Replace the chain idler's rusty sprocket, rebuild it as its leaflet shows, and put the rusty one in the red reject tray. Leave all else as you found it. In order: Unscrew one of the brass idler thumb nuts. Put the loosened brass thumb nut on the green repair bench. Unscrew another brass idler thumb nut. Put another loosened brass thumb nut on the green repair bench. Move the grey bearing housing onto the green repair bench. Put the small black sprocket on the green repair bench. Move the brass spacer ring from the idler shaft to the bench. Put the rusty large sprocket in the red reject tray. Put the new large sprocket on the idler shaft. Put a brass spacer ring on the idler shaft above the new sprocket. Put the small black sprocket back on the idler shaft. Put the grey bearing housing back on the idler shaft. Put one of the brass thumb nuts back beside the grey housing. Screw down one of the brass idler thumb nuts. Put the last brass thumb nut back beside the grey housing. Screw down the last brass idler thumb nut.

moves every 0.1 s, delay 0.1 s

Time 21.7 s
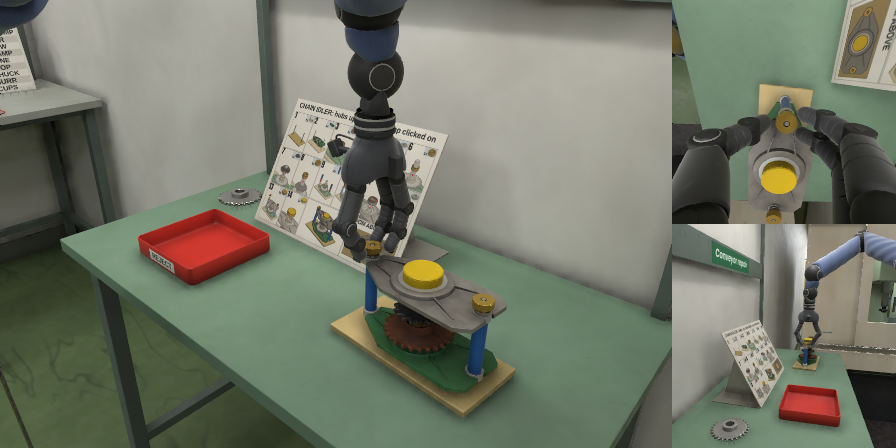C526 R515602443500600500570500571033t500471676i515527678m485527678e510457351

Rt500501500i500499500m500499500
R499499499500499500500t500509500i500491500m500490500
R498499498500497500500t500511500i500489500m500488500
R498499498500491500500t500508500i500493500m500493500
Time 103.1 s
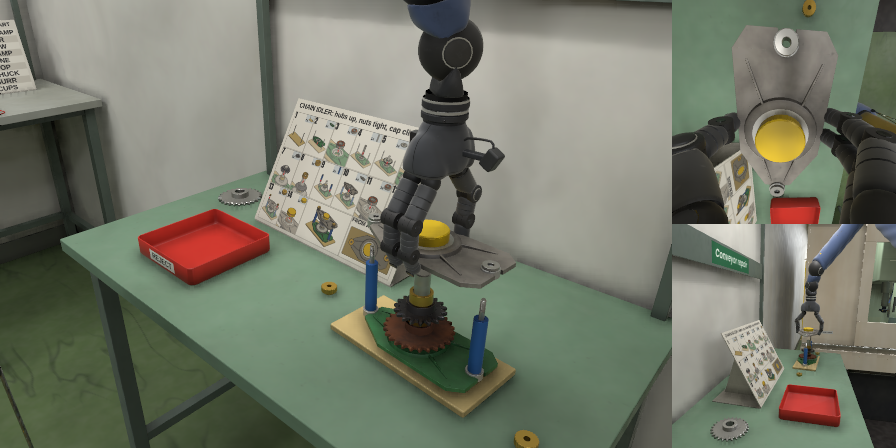C526 R536590424499600499426499432105t500432676i515560678m485560678e488417371

R531500526
R535506529
R535508529
R532512527
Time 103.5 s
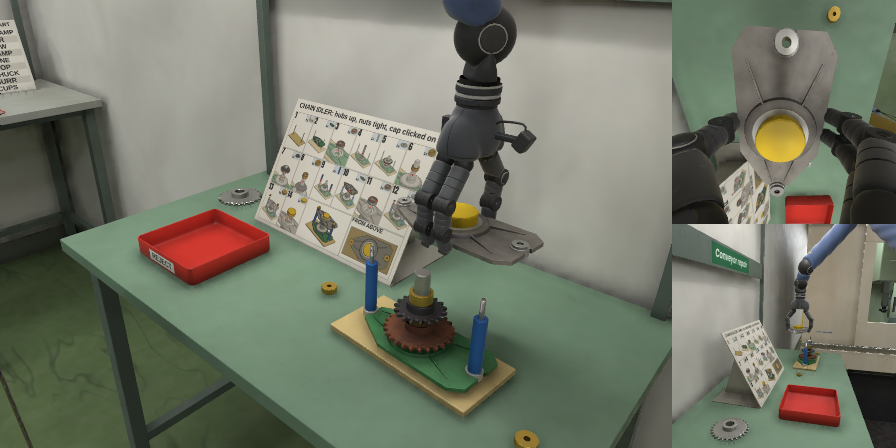C526 R549589434499600499426498432105t500432676i515560678m485560678e494422378

R529518524
R526525521
R524531519
R521535517
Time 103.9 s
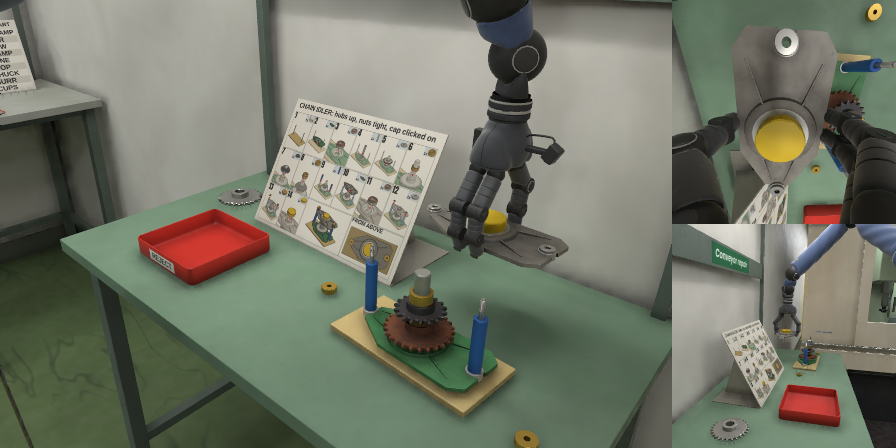C526 R563598446498600499426498433105t500432676i515560678m485560678e505434388

R518536516
R515535515
R514534513
R511530509
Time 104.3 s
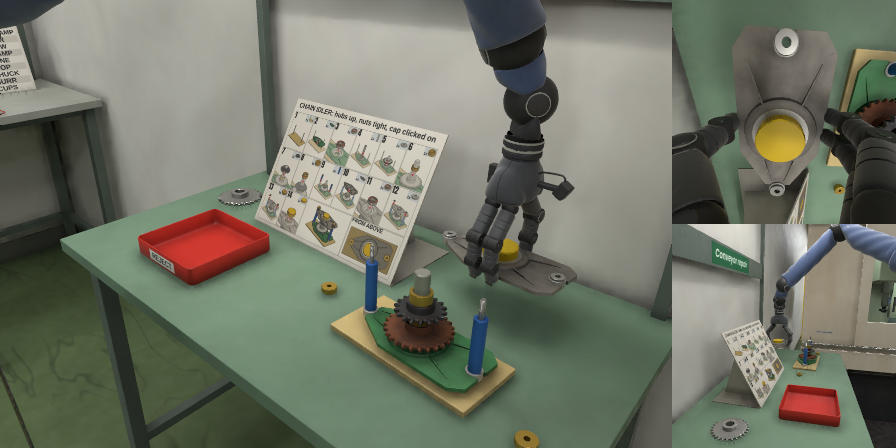C526 R572616453498600499426498433105t500432676i515560678m485560678e515451395

R506526505
R503523503
R502521502501501499500
R501517501
